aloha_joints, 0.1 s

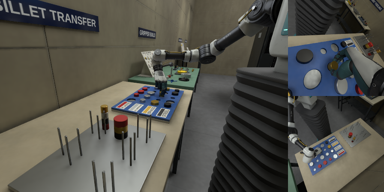R joints 9 54 75 89 -99 -102, 332 -486 40, 0 0 -100, -5 100 0, 26, tips 15 25 124, 24 66 126, 6 65 126, -10 43 56, -22 41 51. Torso joints 457. Base. Camera 613 395 339, -17 -93 -34, -99 17 3
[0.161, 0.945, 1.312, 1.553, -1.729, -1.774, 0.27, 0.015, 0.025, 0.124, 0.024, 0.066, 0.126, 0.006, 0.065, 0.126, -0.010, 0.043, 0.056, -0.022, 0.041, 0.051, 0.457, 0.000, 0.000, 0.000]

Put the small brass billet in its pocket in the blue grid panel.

[0.172, 0.928, 1.295, 1.533, -1.733, -1.784, 0.11, 0.016, 0.046, 0.118, 0.022, 0.055, 0.123, 0.006, 0.055, 0.122, -0.011, 0.042, 0.056, -0.021, 0.041, 0.051, 0.457, 0.000, 0.000, 0.000]
